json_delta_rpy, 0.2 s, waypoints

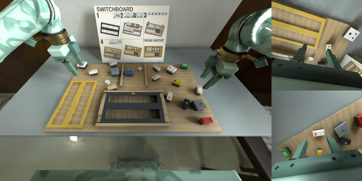R 490 -317 888, 0 0 -100, -96 28 0, 60. L 546 269 917, 0 0 -100, 100 4 0, 60. Base. Head 0 54. Camera 214 0 1199, 58 0 -81, 0 -100 0

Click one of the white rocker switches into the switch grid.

{"right": {"position": {"x": -12.0, "y": 0.0, "z": -22.0}, "rotation": {"roll": 0.0, "pitch": 0.0, "yaw": -6.0}}, "left": {"position": {"x": 50.0, "y": -100.0, "z": -30.0}, "rotation": {"roll": 0.0, "pitch": -0.5, "yaw": 3.0}, "grip": 0.54}, "base": {"forward": 0.0, "left": 0.1, "turn_left": 0.0}}
